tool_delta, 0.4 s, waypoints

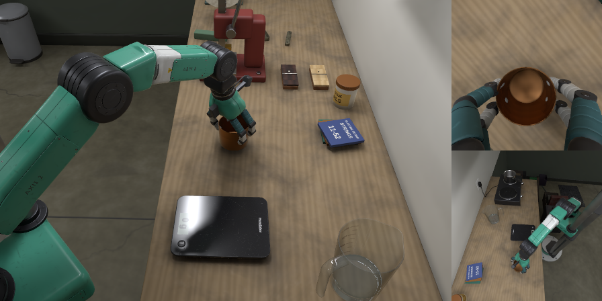R 24 738 851, 18 97 19, 71 0 -70, 69, tips 19 -44 147, 18 41 147, -18 41 146, -18 -43 147. Camera 799, 0 69 72, 100 0 0

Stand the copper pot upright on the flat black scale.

R488518460499500503485t500509500i500483498m500483498r500520497
